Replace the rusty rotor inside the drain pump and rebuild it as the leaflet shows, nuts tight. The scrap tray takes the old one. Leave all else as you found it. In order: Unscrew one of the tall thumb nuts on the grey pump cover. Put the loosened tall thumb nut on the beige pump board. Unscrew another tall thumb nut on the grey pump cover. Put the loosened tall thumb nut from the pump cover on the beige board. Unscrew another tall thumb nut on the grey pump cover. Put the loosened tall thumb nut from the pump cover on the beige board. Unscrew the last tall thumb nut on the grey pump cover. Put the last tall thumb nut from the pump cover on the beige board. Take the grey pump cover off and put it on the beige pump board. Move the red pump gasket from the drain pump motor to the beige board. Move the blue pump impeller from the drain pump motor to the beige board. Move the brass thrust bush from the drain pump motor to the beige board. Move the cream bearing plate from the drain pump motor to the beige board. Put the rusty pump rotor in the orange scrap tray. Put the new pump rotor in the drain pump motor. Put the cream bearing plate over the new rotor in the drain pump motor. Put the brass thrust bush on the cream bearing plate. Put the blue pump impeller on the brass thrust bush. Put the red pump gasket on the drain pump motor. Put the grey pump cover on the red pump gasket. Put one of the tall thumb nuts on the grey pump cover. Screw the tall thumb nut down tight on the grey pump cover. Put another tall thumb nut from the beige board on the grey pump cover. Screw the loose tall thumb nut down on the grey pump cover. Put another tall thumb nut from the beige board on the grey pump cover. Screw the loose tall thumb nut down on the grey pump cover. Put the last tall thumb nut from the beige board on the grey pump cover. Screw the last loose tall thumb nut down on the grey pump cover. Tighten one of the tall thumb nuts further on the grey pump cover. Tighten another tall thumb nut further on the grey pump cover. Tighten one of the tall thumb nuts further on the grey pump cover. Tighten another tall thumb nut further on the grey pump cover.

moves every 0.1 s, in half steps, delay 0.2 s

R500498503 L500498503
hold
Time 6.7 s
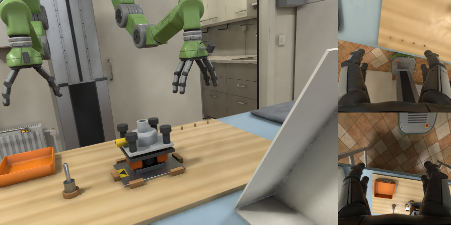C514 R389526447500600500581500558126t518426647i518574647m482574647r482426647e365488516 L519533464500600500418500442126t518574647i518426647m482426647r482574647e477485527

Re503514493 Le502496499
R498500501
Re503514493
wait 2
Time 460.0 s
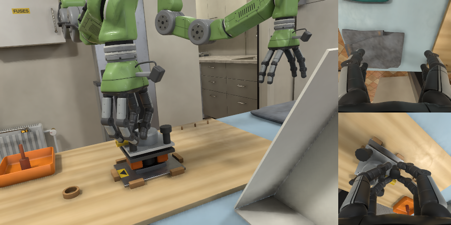C514 R476539373500600500450500413011t519487646i518513647m482513646r482487646e441477442 L590531459500600500408500460126t518574647i518426647m482426647r482574647e534487508

Rt500505500i500494500m500495500r500504500
hold
Rt500505500i500494499m500495500r500504500
Rt500505500i500495499m500495500r500505500
Ri500496500m500495500
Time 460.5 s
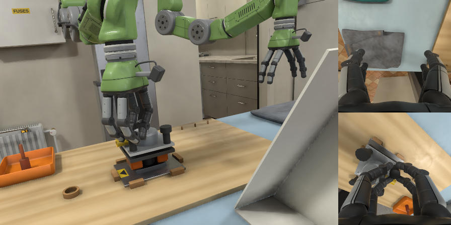C514 R476539373500600500450500413002t519491646i518509647m482509647r482490646e441477442 L590531459500600500408500460126t518574647i518426647m482426647r482574647e534487508

R497498502500504500500t500503499i500495498m500495498r500505498
R497498502500522500500t500515492i500477488m500478488r500521489
R498498501500544500500t500526484i500462474m500463474r500536475
R498498501500576500500t500526484i500463474
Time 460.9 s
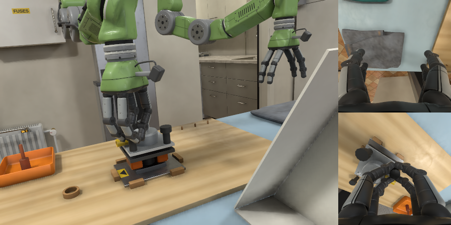C514 R476539373500600500444500417000t519494646i518506647m482506646r482494646e441477442 L590531459500600500408500460126t518574647i518426647m482426647r482574647e534487508

R498498501500602500500
R498498504500612500500t500527483i500463472m500463473r500536474
R498498504500614500500t500530479i500459467m500460468r500539469
R498498501500616500500t499532476i500456462m500457463r500543464
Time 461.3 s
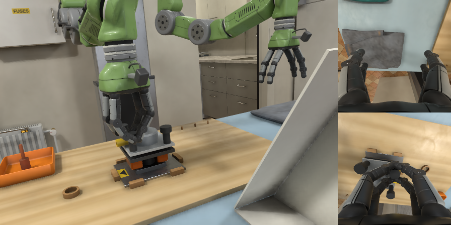C514 R476539372500600501407500462000t519495646i518504646m482505646r482495646e441480442 L590530459500600500408500460126t518574647i518426647m482426647r482574647e534487509

R498498501500616500500t499534475i500455460m500455461r500544462
R497496502498614501500
R497496502498614501500
R500498503500614500500
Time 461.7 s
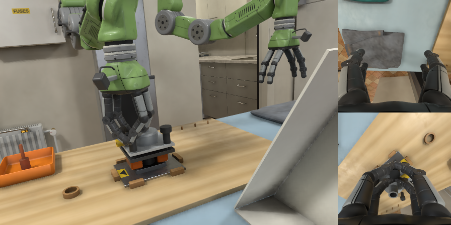C514 R475539372500600500418500557000t518496646i518504646m482505646r482496645e441483442 L590531459500600500408500460126t518574647i518426647m482426647r482574647e534487509

R497498502500614500500
R497498502500614500500
R498498504500616500500
R497498502500616500500
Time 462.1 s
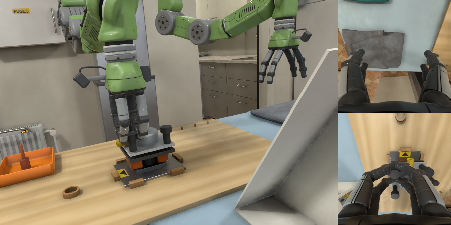C514 R475539373500600500479500598000t518496646i518504646m482505646r482496645e441486442 L590531459500600500408500460126t518574647i518426647m482426647r482574647e534487509

R498498501500614500500
R497498502500614500500
R498498504500614500500
R497498502500614500500
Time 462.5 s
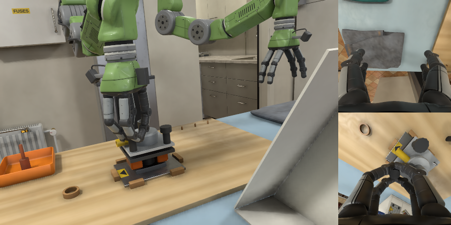C514 R475539373500600500570500571000t518496646i518504646m482505646r482496645e441489441 L590531459500600500408500460126t518574647i518426647m482426647r482574647e534487509

R497498502500614500500
R497498502500614500500
R497498502500614500500
R497498502500614500500
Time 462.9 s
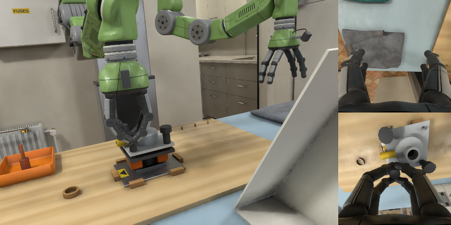C514 R476540373499600500600501503000t518496646i518504646m482505646r482496645e442490441 L591531459500600500408500460126t518574647i518426647m482426647r482574647e534487509

R497498502500614500500
R498498501499614498500
R497498502499614498500
R497498502500616500500
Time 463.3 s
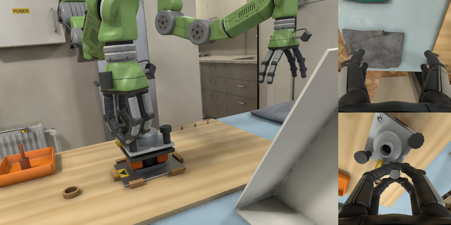C514 R476540373500600500567501426000t518496646i518504646m482505646r482496645e442492441 L591531459500600500408500460126t518574647i518426647m482426647r482574647e534487509

R498498501500608500500
R498498501500566500500
R497498502500522500500
Rt500531478i500457464m500457465r500541466
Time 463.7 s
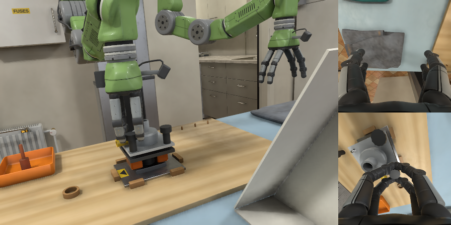C514 R476540373500600500493500400000t518496646i518504646m482505646r482496645e442493441 L591531459500600500408500460126t518574647i518426647m482426647r482574647e534487509

Rt500526483i500462472m500463473r500535474
Rt500525484i500463473m500464474r500535475
R497498502500492500500t500518489i500472482m500473482r500526483
R498496501500478500500t500504497i500492494m500492495r500507495
R498492501500440500500t500493501i500507500m500507500r500493501
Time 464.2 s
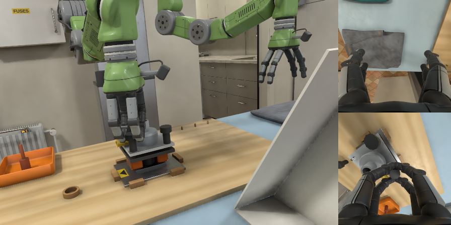C514 R476540373500600500490500400000t519495646i518505646m482505646r482496645e442493441 L591531459500600500408500460126t518574647i518426647m482426647r482574647e534487509

R497490502500404500500t500492501i500508501m500508501r500492501
R498488504500388500500i500507501
R498490504500384500500
R498492501500382500500i500502500
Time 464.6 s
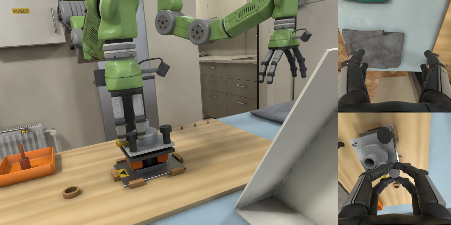C514 R475538373500600500542500409006t519489647i518510646m482510646r482490646e442491441 L590531459500600500408500460126t518574647i518426647m482426647r482574647e534487509

R498498501500382500500m500501500
R498498501500382500500
R498498501500382500500
R498498501500382500500
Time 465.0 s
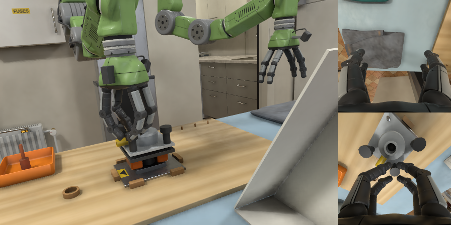C514 R476537373500600500597500476010t519487647i518513647m482513647r482487647e442490441 L590531459500600500408500460126t518574647i518426647m482426647r482574647e534487508

R498498501500384500500
R498498504500384500500
R498498504500384500500
R498498501500382500500
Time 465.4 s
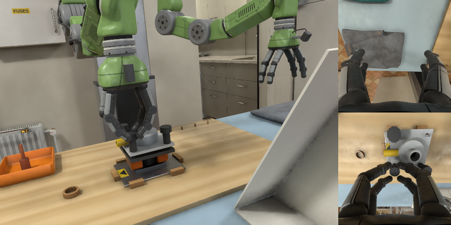C514 R475537373500600500580500560010t519487647i518513647m482513647r482487647e442488441 L590531459500600500408500460126t518574647i518426647m482426647r482574647e534487508

R498500501500382500500
R497500502500384500500
R497498502500384500500
R498498501500384500500
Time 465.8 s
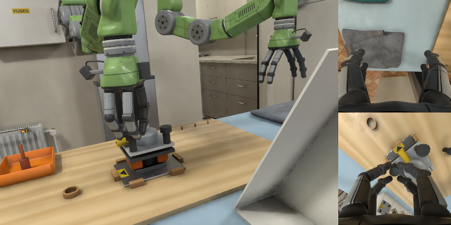C514 R475537373500600500503500600010t519487647i518513647m482513647r482487647e441486441 L590531459500600500408500460126t518574647i518426647m482426647r482574647e534487508

R498498501500382500500
R497498502499382498500
R497498502499384498500
R498498501500384500500
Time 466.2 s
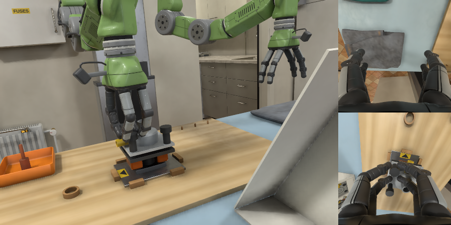C514 R475537373500600500424500565010t519487647i518513647m482513647r482487647e441483442 L590531459500600500408500460126t518574647i518426647m482426647r482574647e534487508

R498500501500384500500
R498504501500384500500
R497506502499382498500
R498506504499382498500
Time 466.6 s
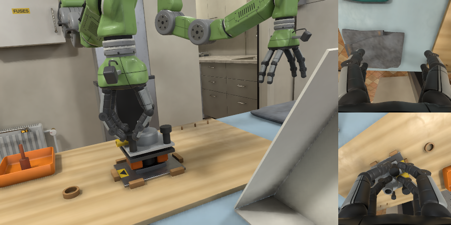C514 R475538372500600500402500482010t519487647i518513647m482513647r482487647e441480442 L590531459500600500408500460126t518574647i518426647m482426647r482574647e534487508

R498508504500392500500
R498506504500434500500
R498498501500476500500
R498498501500496500500
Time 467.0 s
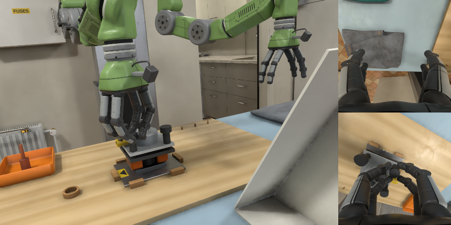C514 R475539373500600500446500416010t519487647i518513647m482513647r482487646e441478442 L590530459500600500408500460126t518574647i518426647m482426647r482574647e534487508

hold
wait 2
Rt500505500i500495500m500495500r500505500
hold
Rt500505500i500495500m500495500r500505500
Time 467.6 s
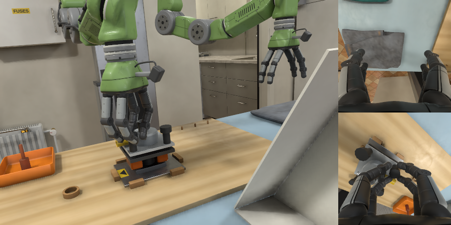C514 R476539373500600500450500414010t519487647i518513647m482513647r482487646e441478442 L590531459500600500408500460126t518574647i518426647m482426647r482574647e534487508

Rt500505500i500495500m500495500r500505500
R498498501500512500500t500501500i500499500m500499500r500501500
R498498501500532500500t500509495i500486493m500486493r500513493
R498500501500560500500t500519489i500472484m500472484r500527484
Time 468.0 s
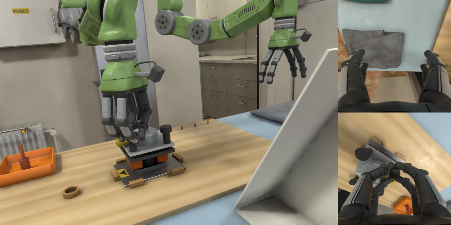C514 R476539373500600500449500414000t519493647i518508647m482507647r482493647e441478442 L590531459500600500408500460126t518574647i518426647m482426647r482574647e534487508

R498500501500590500500t500520489i500472484m500472484r500527484
R498498501500608500500t499521488i500469481m500469481r500530481
R498498501500614500500t499525485i500466476m500465476r500534477
R498498501498614501500t499527482i500462471m500462471r500537472
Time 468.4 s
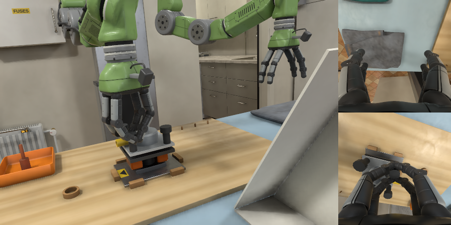C514 R476540372500600501412500453000t519495645i518505646m482505646r482495645e441480442 L590530459500600500408500460126t518574647i518426647m482426647r482574647e534487508

R498498501498614501500t500530479i500459467m500458466r500541468
R497498502499614498500t500533476i500456462m500455461r500543463
R497498502499614498500
R498498501500616500500
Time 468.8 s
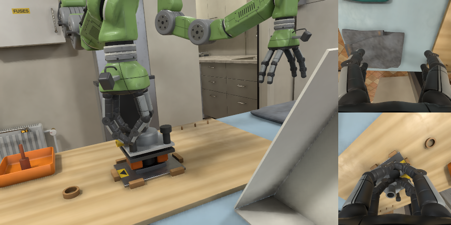C514 R475540372500600500407500537000t519496645i518505645m482505646r482496645e441484442 L590531459500600500408500460126t518574647i518426647m482426647r482574647e534487508

R498498501500614500500
R498498501500614500500
R498498501500614500500
R497498502500614500500
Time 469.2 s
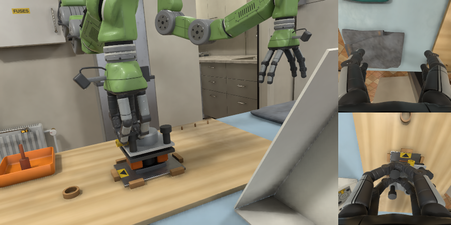C514 R475540373500600499469501595000t519496645i518505645m482505646r482496645e441487442 L590531459500600500408500460126t518574647i518426647m482426647r482574647e534487509

R497498502500616500500
R498498501500616500500
R500498503500614500500
R497498502500614500500
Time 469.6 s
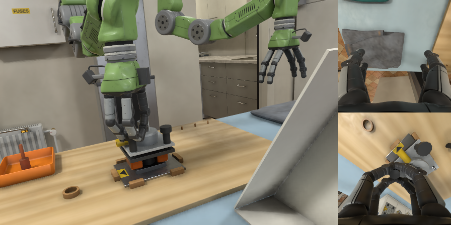C514 R475540373500600500562501579000t519496645i518505645m482505646r482496645e442489441 L591531459500600500408500460126t518574647i518426647m482426647r482574647e534487508

R497498502502614499500
R498498501500614500500
R498498501500614500500
R497498502499614498500
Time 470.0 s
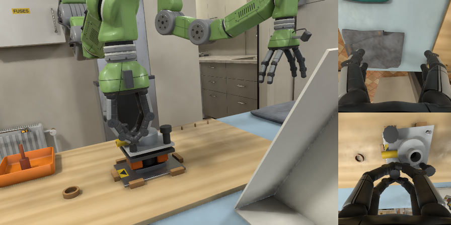C514 R475540373500600500599500514000t519496645i518505645m482505646r482496645e442490441 L590531459500600500408500460126t518574647i518426647m482426647r482574647e534487509

R498498501499616498500
R498498501500614500500
R497498502500614500500
R498498501500614500500
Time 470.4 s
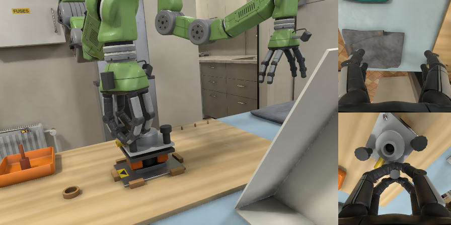C514 R476540373500600500574500433000t519496645i518505645m482505646r482496645e442492441 L590530459500600500408500460126t518574647i518426647m482426647r482574647e534487509

R498498501500614500500
R497498502500590500500
R497498502500542500500
R498498501500510500500
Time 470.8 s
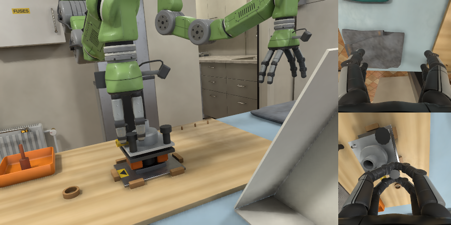C514 R476540373500600500500500400000t519496645i518505645m482505646r482496645e442493441 L590531459500600500408500460126t518574647i518426647m482426647r482574647e534487508

Rt500528481i500461469m500460469r500538470
Rt500526483i500463472m500462472r500536473
Rt500523485i500466476m500466476r500533477
Rt499510493i500483489m500482489r500516490
Rt499493500i500504499m500504499r500495500
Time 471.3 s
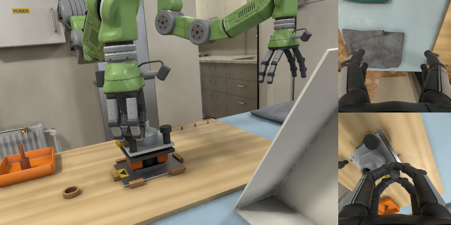C514 R476540373500600501489501401000t519496645i518505645m482505646r482496645e442493440 L590530459500600500408500460126t518574647i518426647m482426647r482574647e534487509

Rt499487501i500512501m500512501r500487502
Rr500488502
Ri500510502r500490502
hold
hold
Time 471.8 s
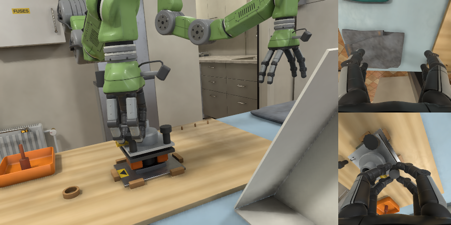C514 R476540372500600501489501401015t518484646i518514646m482515646r482485646e442493440 L590531459500600500408500460126t518574647i518426647m482426647r482574647e534487509

R497496502
R497492502
R498486501
R500482503
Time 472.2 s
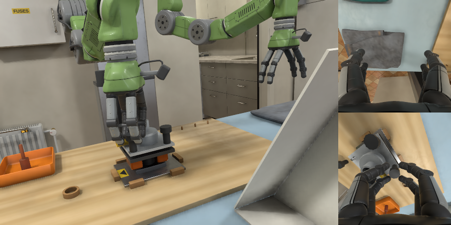C514 R476539372500600501489501401019t518482646i518517646m482517647r482483647e442492440 L590531459500600500408500460126t518574647i518426647m482426647r482574647e534487509

R498474501
R497468502
R499468508500488500500
R500472517500466500500
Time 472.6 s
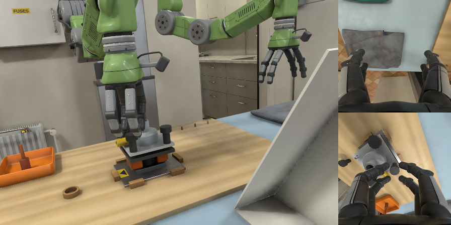C514 R476534373500600500489500401019t518482646i518517646m482517647r482482647e442491440 L590531459500600500408500460126t518574647i518426647m482426647r482574647e534487509

R501482529500442500500
R501490539500420500500
R502494545500404500500
R503496549501396502500
